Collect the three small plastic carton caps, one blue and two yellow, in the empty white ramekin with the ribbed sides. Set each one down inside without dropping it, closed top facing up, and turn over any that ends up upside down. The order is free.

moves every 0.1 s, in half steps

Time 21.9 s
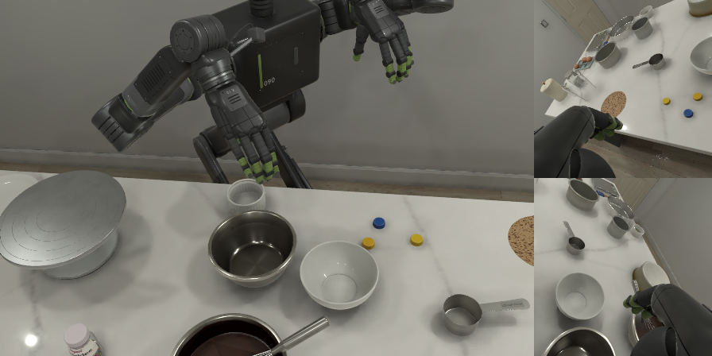C543 R479648428500600500555500417096t515488623i521606624m504606625r487607622l472604602e409651466 L542648492500600501444499583096t515512623i521394624m504394625r487393622l472396602e586638554

R501498504 L501498504
Rm500498500
Ri498500500m500481499r500489501l500498501
Ri496500500m500456485r500458494l502476507
Ri495500500m502444462r502436467l506446496
Rm502458456r503448447l507438468
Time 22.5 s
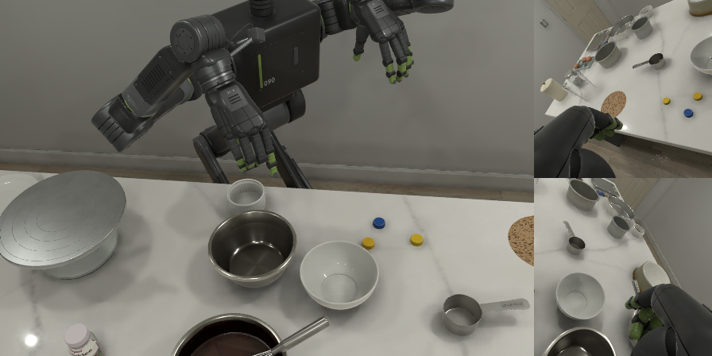C543 R479648428500600500555500417076t515488623i517605624m505553600r488551604l476564606e409651466 L542648493500600501444499583096t515512623i521394624m504394625r487393622l472396602e586638554

Ri498500500m502481468r502475456l504461454
Rl502488462
Rm500499493
Rt500501500i501501500m500498496r501498496l502498496
Rt503515502i506499501m499498490r500499491l500499493
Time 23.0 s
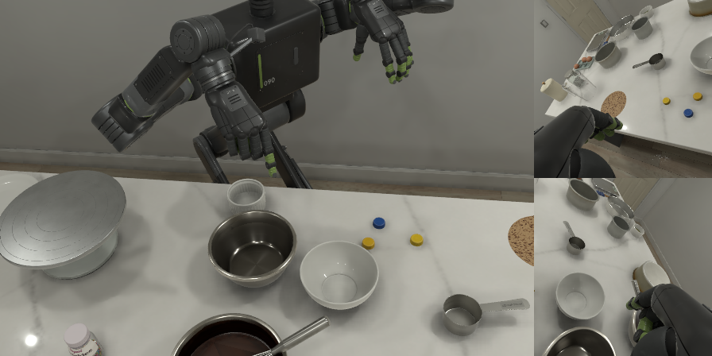C543 R479648428500600500555500417070t515489623i516605624m506543575r490538569l479538561e409651466 L542648493500600501444499583096t515512623i521394624m504394625r487393622l472396602e586637554

Rt504523503i506488504m500499490r500499491l500499493
Rt504524501m500499491r500500491
Rt502518499m500498495
Rt501510499
hold
Rm500500499
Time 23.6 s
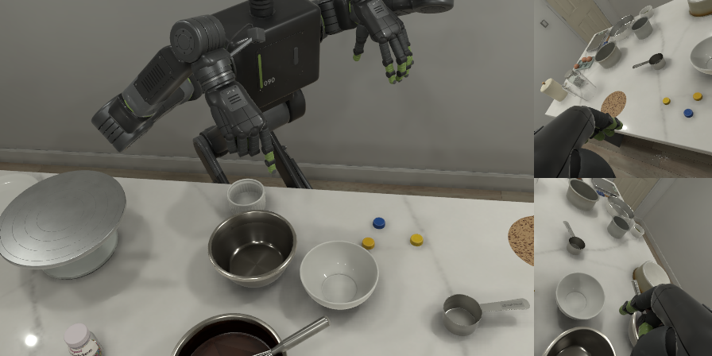C543 R479648428500600500555500417034t520518625i522594628m505540564r490538559l479538554e409651466 L542648493500600501444499583096t515512623i521394624m504394625r487393622l472396602e586637554

hold
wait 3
R501494504
R501494506
hold
hold
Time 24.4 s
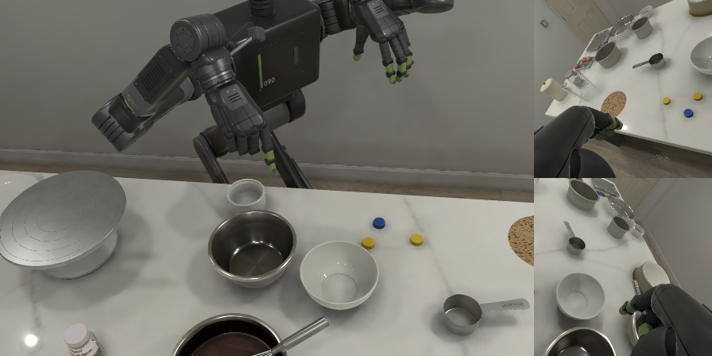C543 R479648428500600500555500417034t520518625i522594628m505540564r490538559l479538554e410651466 L542648493500600501444499583096t515512623i521394624m504394625r487393622l472396602e586637554

hold
Ri500508498
Ri500500499
Ri500497500
Ri500492501
Ri500489501
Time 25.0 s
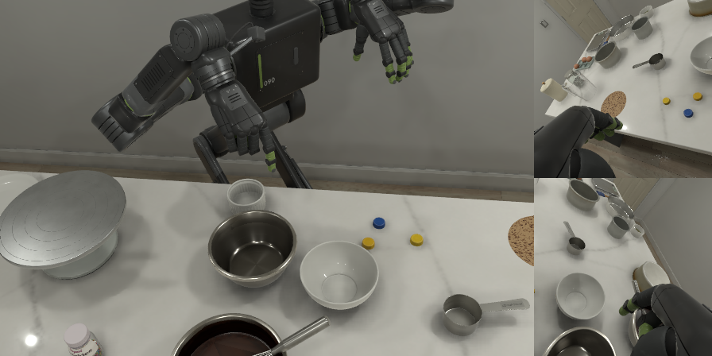C543 R479648428500600500555500417034t520518625i522592627m505540564r490538559l479538554e410651466 L542648493500600501444499583096t515512623i521394624m504394625r487393622l472396602e586637554

hold
Ri500493500
Ri500495499
Ri500496499
Ri499495499
Ri499495499
Ri500495499
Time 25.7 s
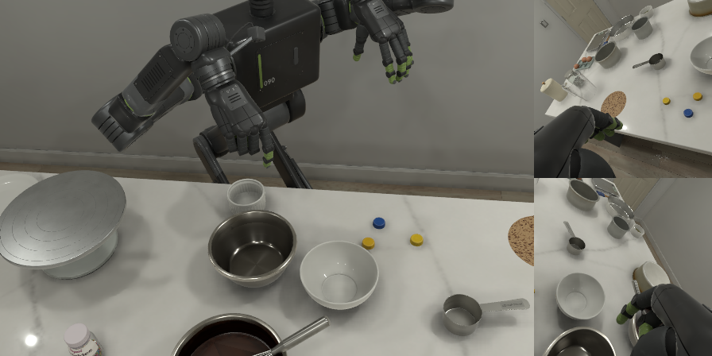C543 R479648428500600500555500417026t520518625i521577627m505540564r490538559l479538554e410651466 L542648493500600501444499583096t515512623i521394624m504394625r487393622l472396602e586637554

hold
R509500505i500499500
R519506506498504502500
R539516507497506504500
R558530508497510508500
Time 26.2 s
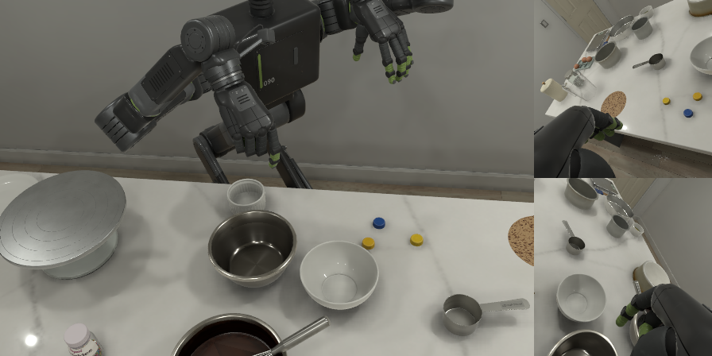C543 R483650429498600499553500415024t520518625i521575626m505540564r490538559l479538554e412651466 L542648493500600501444499583096t515512623i521394624m504394625r487393622l472396602e586637554

R572542511495514509500
R580550512495516511500
R580556510493516511500
R580562510493516511500
R578562508493518511500
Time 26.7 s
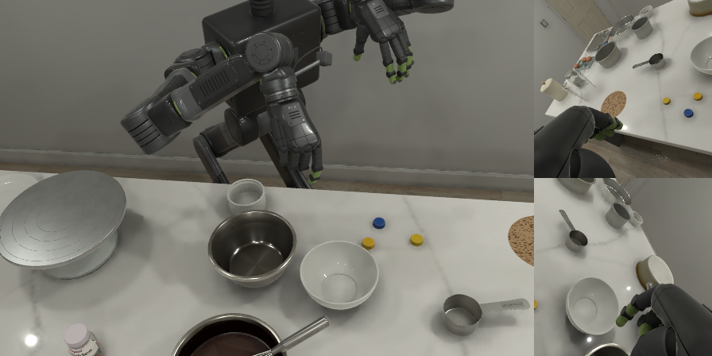C543 R500662430490599496543501410024t520518625i521575626m505540564r490538559l479538554e425651462 L542648493500600501444499583096t515512623i521394624m504394625r487393622l472396602e586637554

R573560506495518511500
R571562505495518511500
R567564503493516511500
R563568504493516511500
R559570502495516511500
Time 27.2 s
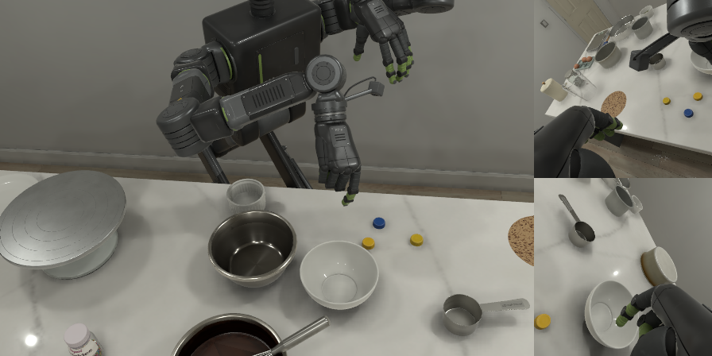C543 R517679431479598494528500404024t520518625i521575626m505540564r490538559l479538554e443654461 L542648493500600501444499583096t515512623i521394624m504394625r487393622l472396602e585637554

R555576501497514510500
R552580499497514508500
R547580502497512508500
R541576503497512508500
R531562504497510506500
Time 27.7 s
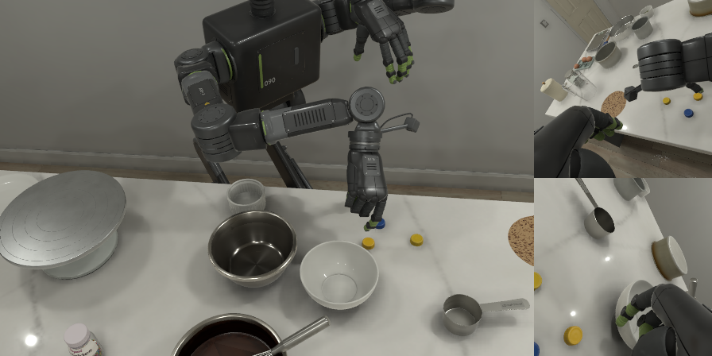C543 R529698431471596495517501402024t520518625i521575626m505540564r490538559l479538554e458660463 L543648493500600501444499583096t515512623i521394624m504394625r487393622l472396602e585637554

R522546501497506504500
R512526500498504502500
hold
hold
R498498502
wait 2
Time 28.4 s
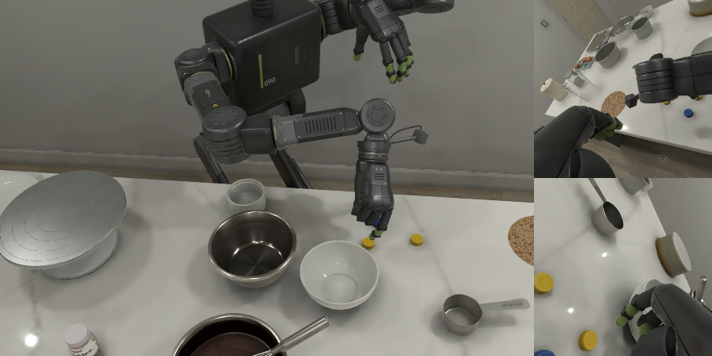C543 R531703431470595495515500401024t520518625i521575626m505540564r490538559l479538554e462663464 L542648493500600501444499583096t515512623i521394624m504394625r487393622l472396602e585637554

hold
R498498500
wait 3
Ri500501500
Rt514507500i501512500m500499506r500499501
Rt540529491i502530497m500504534r500497516l501499506
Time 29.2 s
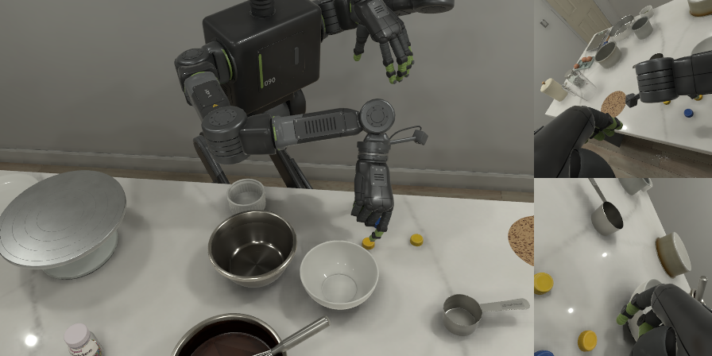C543 R531703430470595495515500401024t527521625i521581626m506539567r491537560l479538554e462663464 L542648493500600501444499583096t515512623i521394624m504394625r487393622l472396602e586637554

Rt549551475i504554483m499545561r497520552l498505533
Rt533565459i504551476m499604540r492574557l488539550
Rt496563456i504538475m499608505r492606523l484576532
Rt485540470i502518484r495584493l484580500
Rt490516488i501504496m500515490l488543488
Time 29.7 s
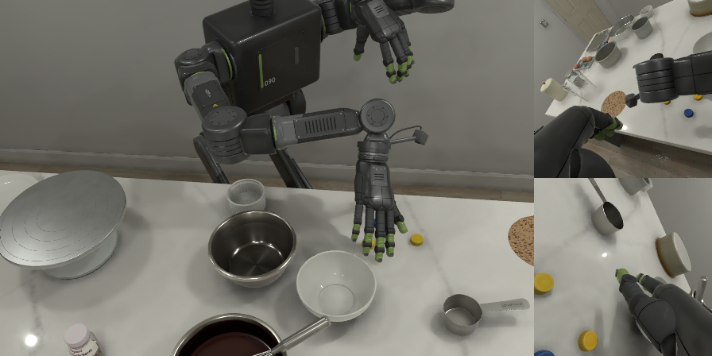C543 R531703430470595495515500401030t559601575i526642599m504649607r483635607l462612595e462663464 L543648493500600501444499583096t515512623i521394624m504394625r487393622l472396602e586637554

Rt498500501i497489511m500495503r500510492l497515490
Rt499485511i491461525m499453520r501481511l500494504
Rt488472513i491431525m500412499r504434513l504463513
Rt476459507i495424513m502408464r506406482l513429496
Rt468458495i499450501m502442453r506427454l515431467
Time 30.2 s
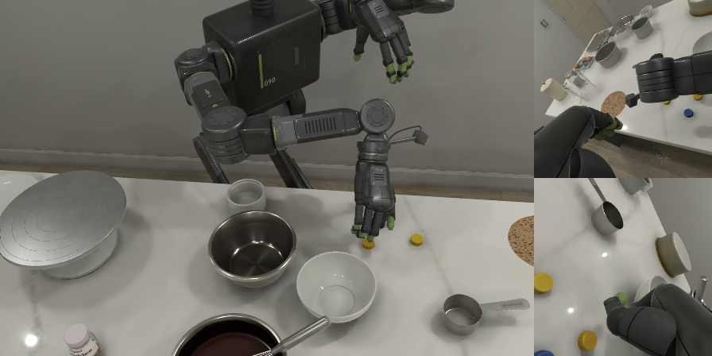C543 R531703430470595495515500401000t547577589i517576629m504561611r487574616l472580604e462663464 L542648493500600501444499583096t515512623i521394624m504394625r487393622l472396602e585637554

Ri500478497r503466453l506459457
Rt487483496i500495499l505489474
Rt495494498i500497499m501499494l503500490
Rt499503502i500495499m500498500r500498500l502500498
Rt499503502m500499498r500500498l501500498
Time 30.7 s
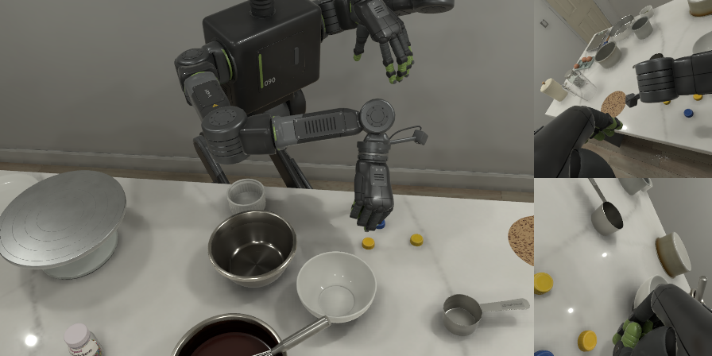C543 R531703430470595495515500401000t523547582i517551625m506543577r490540569l477538561e462663464 L542648493500600501444499583096t515512623i521394624m504394625r487393622l472396602e585637554

Rm500499498r500500498l501500498
Rt500501502m499499498r500500498
Rt501497504m499499498r500500498
Rt501496504m500500498r500500498l500500498
Rt501496504m500500498r500500498
Rt500496504m500500498r500500498
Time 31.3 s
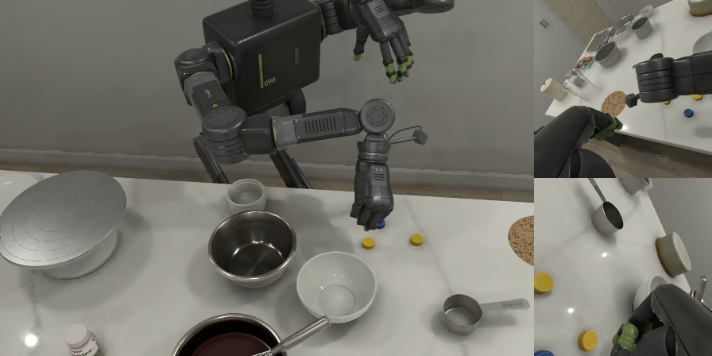C543 R531703430470595495515500401000t524546587i517550625m505541574r490540566l478538559e462663464 L542648493500600501444499583096t515512623i521394624m504394625r487393622l472396602e585637554

Rt500496504m500500498r500500498l500500498
Rt499497504m500500498r500500498
Rt500498504m500500498r500500498
Rt500498503m500500498r500500498l500500499
Rt500498503m500500498l500500499
Rt500498503m500500498l500500499
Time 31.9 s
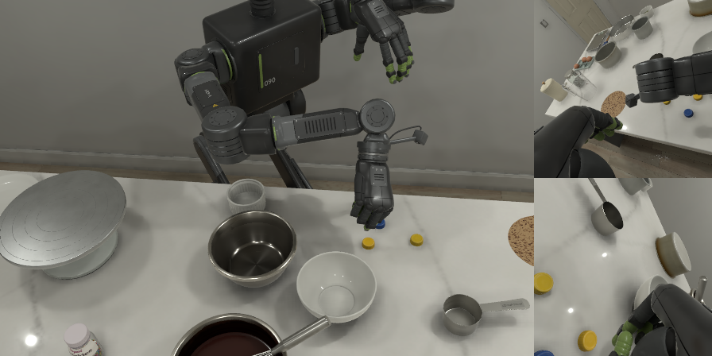C543 R531703430470595495515500401000t523540594i517549625m505541570r490540562l478538556e462663464 L542648493500600501444499583096t515512623i521394624m504394625r487393622l472396602e585637554

R500498500500498500500t499497505m500500497r500499498l500499498
R502500500498496500500t499497505m500500497
R502502498496490503500t499497504m500500497
R504506497494484503500t500496504m500500497r500499498
R505508495494480503500t500496504m500499498
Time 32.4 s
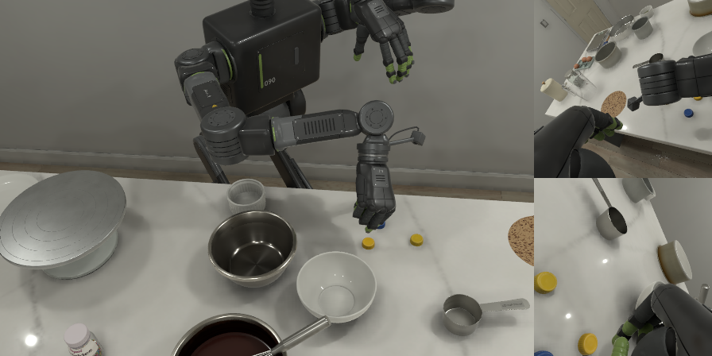C543 R531704429469595491522498403000t523535601i517549625m505541566r490538560l478537554e462663464 L543648493500600501444499583096t515512623i521394624m504394625r487393622l472396602e585637554

R507510493494478501500t500497504m500499498
R507510493494476503500t499498504
R507510493492476503500t501498504
R507508493492476503500t502498504
R507508495494478501500t502498504
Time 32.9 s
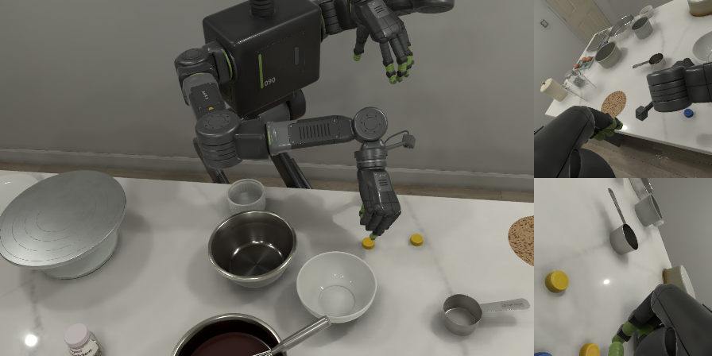C543 R533707427469593480541494409000t524532607i517549625m505540564r490538559l478537554e459665463 L542648493500600501444499583096t515512623i521394624m504394625r487393622l472396602e586637554

R505506495496482501500t503498504
R504506497496488501500t502498504
R502502498496492501500t502498503
Rt500498503
Rt498498503
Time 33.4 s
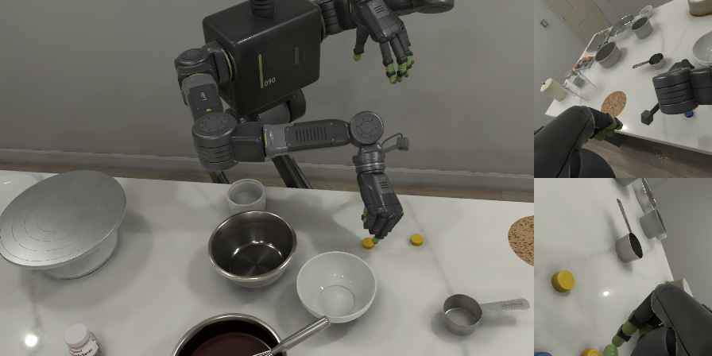C543 R534708426471592475548492413001t526529613i517549625m505540564r490538559l478537554e457665462 L542648493500600501444499583096t515512623i521394624m504394625r487393622l472396602e586637554

Rt496498503
Rt496497503
Rt496497503
Rt498496503
Rt499495503
Rt499495503
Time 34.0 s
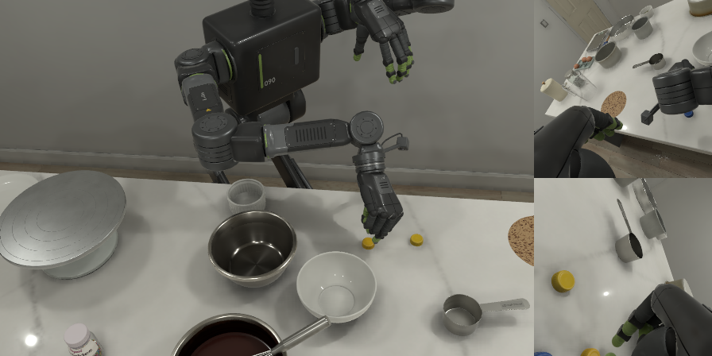C543 R534708426471592475548492413009t520521619i517549625m505540564r490538559l478537554e457665462 L542648493500600501444499583096t515512623i521394624m504394625r487393622l472396602e585637554

Rt499495502
Rt499495502
Rt500495502
Rt500496502
Rt500497502
Rt500497502
Rt500497502
Rt500497501
Rt499497501
Rt499497500
R498498502t499497500
R498500502t500497500
R498502502502500502500
R498504500t500498500
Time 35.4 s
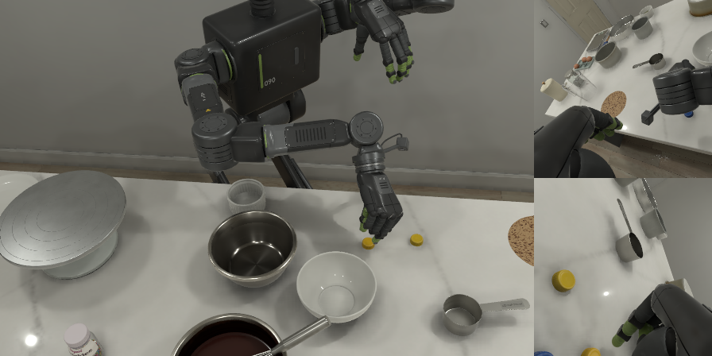C543 R534709426471592475548492413023t519508624i517549625m505540564r490538559l478537554e456665462 L542648493500600501444499583096t515512623i521394624m504394625r487393622l472396602e585637554

R498504500t500498500
R498506500502500500500
R498508500
R498508502502502502500t500499500
R498508502t500499500
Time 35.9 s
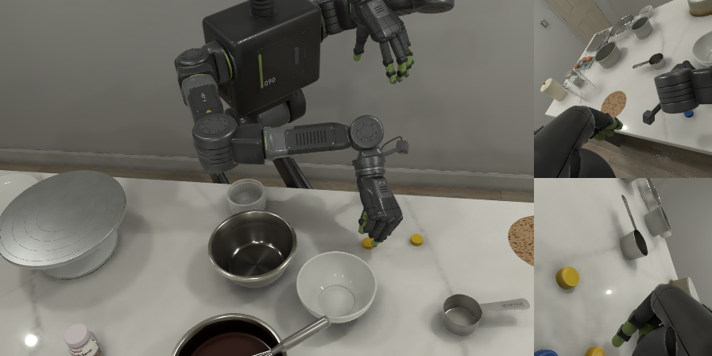C543 R534711426470593477548494413024t519506624i517549625m505540564r490538559l478537554e457666462 L542648493500600501444499583096t515512623i521394624m504394625r487393622l472396602e585637554

R498506502
R498506500502500500500t500499500
R498506502t500499500
R498508502
R501508504t500499500
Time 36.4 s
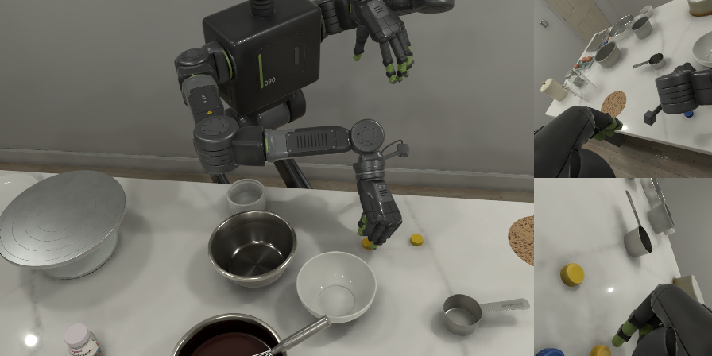C543 R534713426469593479548495412025t519505624i517549625m505540564r490538559l478537554e457667462 L542648493500600501444499583096t515512623i521394624m504394625r487393622l472396602e585637554

R500506502
R500506502t500499500
R498504502
R498502502t500499500
R500500502
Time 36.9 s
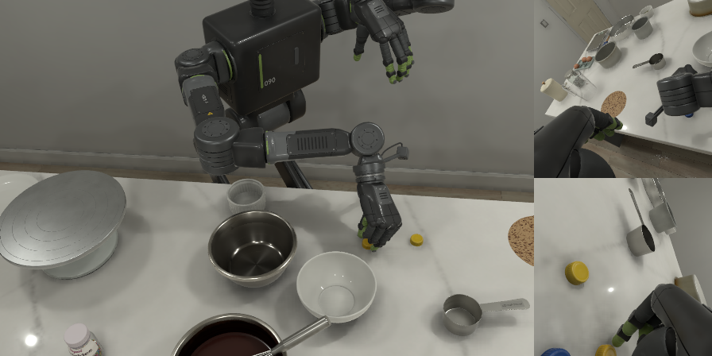C543 R534715426469593479547495412027t519504624i517549625m505540564r490538559l478537554e457668462 L542648493500600501444499583096t515512623i521394624m504394625r487393622l472396602e585637554

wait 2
Rt500502501
Rt501504501
Rt502504501
Rt502503501
R498500500500500502500t501501500
R498500500502500502500t501498500
R498500500504498501500t501494499
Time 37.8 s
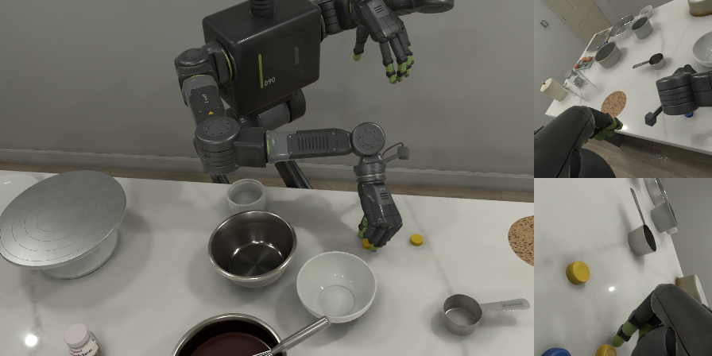C543 R534715426468593480548497412025t518505625i517549625m505540564r490538559l478537554e457668462 L542648493500600501444499583096t515512623i521394624m504394625r487393622l472396602e586637554

R498498502504498501500t501493499
R498498502502500502500t501492499
Rt499495499
R500496502t499499500
Rt499502500
Rt499503500
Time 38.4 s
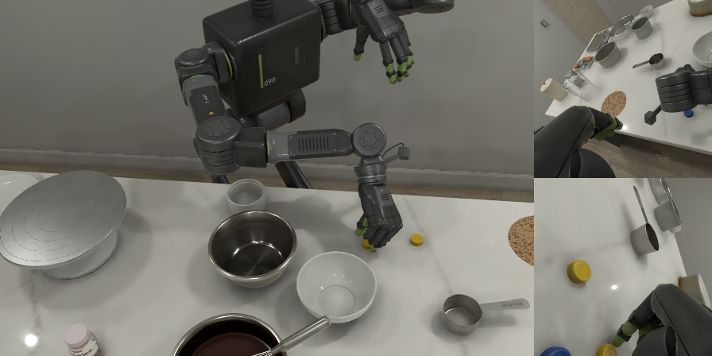C543 R534715426468593481548499412032t518498624i517549625m505540564r490538559l478537554e458668462 L542648493500600501444499583096t515512623i521394624m504394625r487393622l472396602e585637554

Rt500503500
Rt499513501
Rt499513501
Rt499513500
Rt500512500
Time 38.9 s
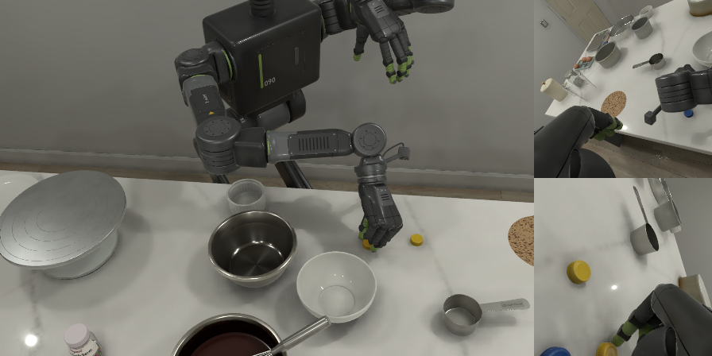C543 R534715426468593481548499412019t517511625i517550625m505540564r490538559l478537554e458668462 L542648493500600501444499583096t515512623i521394624m504394625r487393622l472396602e585637554

Rt500513499
Rt500513499
Rt500513498
Rt500513498
Rt501512498
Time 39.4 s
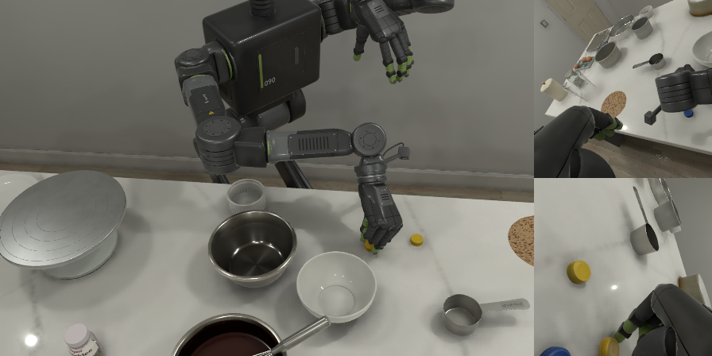C543 R534715426468593481548499412015t517519624i516555627m505540564r490538559l478537554e458668462 L542648493500600501444499583096t515512623i521394624m504394625r487393622l472396602e585637554

Rt502510499
hold
hold
Rt502491500i500499500l501501500
Rt503490500i500499500
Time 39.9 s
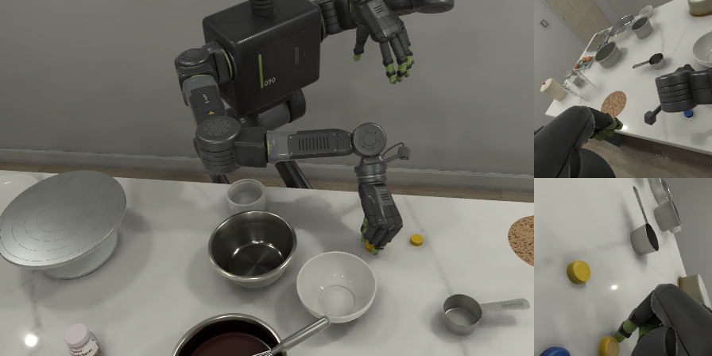C543 R534715426468593481548499412017t519516625i516555627m505540564r490538559l478537554e458668462 L542648493500600501444499583096t515512623i521394624m504394625r487393622l472396602e585637554

Rt503489500
Rt501494499i500501500
Rt498497499
Rt497501500
Rt497504500
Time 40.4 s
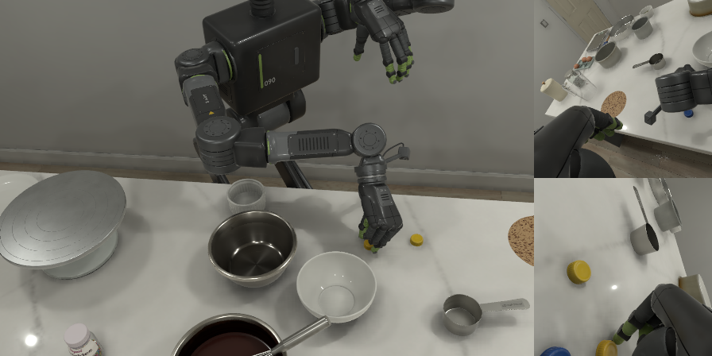C543 R534715426468593481548499412023t518509624i517552626m505540564r490538559l478538554e458668462 L542648493500600501444499583096t515512623i521394624m504394625r487393622l472396602e585637554

hold
Rt500503500
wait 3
R500498502
Rt500501500
R503498504
hold
R503498504
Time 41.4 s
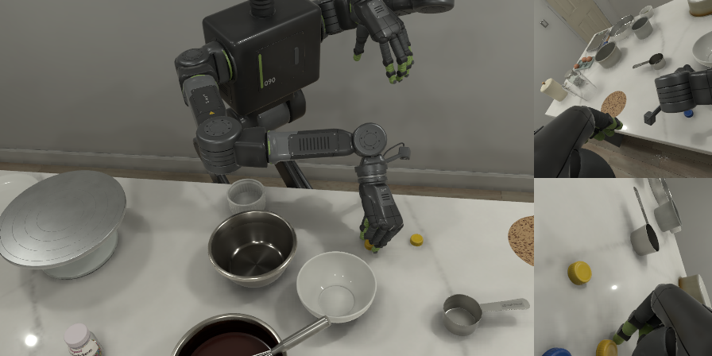C543 R534715426468593481548499412020t518512624i516552626m505540564r490538559l478538554e458668462 L542648493500600501444499583096t515512623i521394624m504394625r487393622l472396602e585637554

hold
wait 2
Rt500505500
hold
Rt500506500
hold
